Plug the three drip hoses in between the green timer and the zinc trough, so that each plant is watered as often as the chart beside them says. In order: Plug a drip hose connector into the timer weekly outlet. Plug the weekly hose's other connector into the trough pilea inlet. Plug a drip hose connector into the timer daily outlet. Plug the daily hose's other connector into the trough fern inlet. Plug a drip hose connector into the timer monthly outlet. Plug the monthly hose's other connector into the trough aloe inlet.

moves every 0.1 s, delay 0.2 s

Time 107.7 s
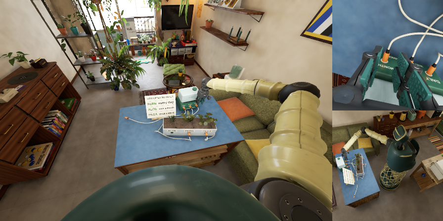C548 R577684439499599515404503472031e640584339 E489548

R486462496514495495504
R475464493509494496500
R463470492504493498500
R454483491501493500500e488495513
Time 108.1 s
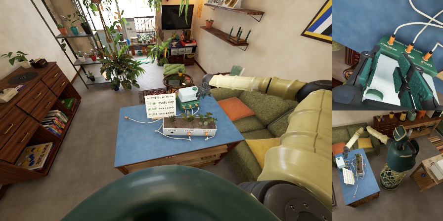C548 R573666437503593536407516467035e647576331 E489548

R449494491500493500505e483500518
R447502492499493500500
R447506492499492500500
R447505492500492500500e476501521
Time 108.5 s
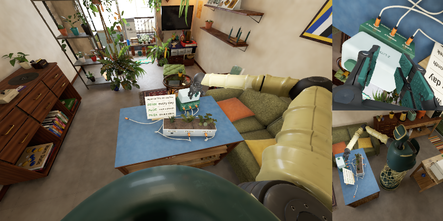C548 R556662434501592539411518459040e643575336 E489548

R448506491500492500504e473503522
R448506492500492501500e471502522
R449505493500492501500e472500520
R451505492500492500500e472502519
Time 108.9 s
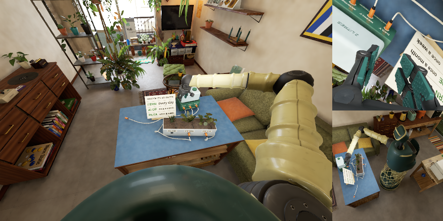C548 R530664430496593538417518447044e631575346 E489548

R450504492500492500500e470502519
R449505492500492500500e466504520
R448506491500492500505e465503519
R448505491500492501500e464503518
